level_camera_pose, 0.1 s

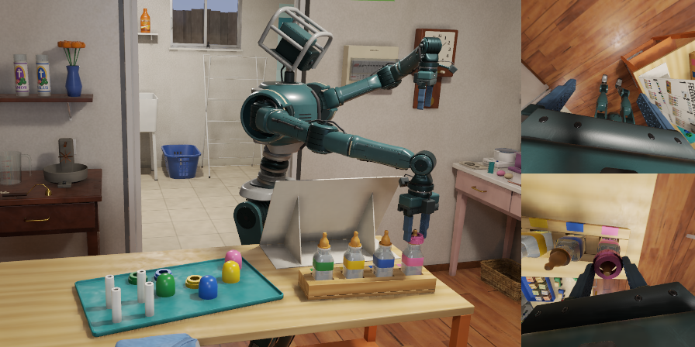R 451 534 1444, 0 100 0, 86 0 50, 50. L 604 231 1994, 0 100 0, -48 0 -88, 110. Base. Camera 689, 1 25 97, 100 -3 0
R613633611500600500586500550050 L651558749500600500452500412110 B500500500

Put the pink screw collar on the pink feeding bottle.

R613635611500600500586500550041
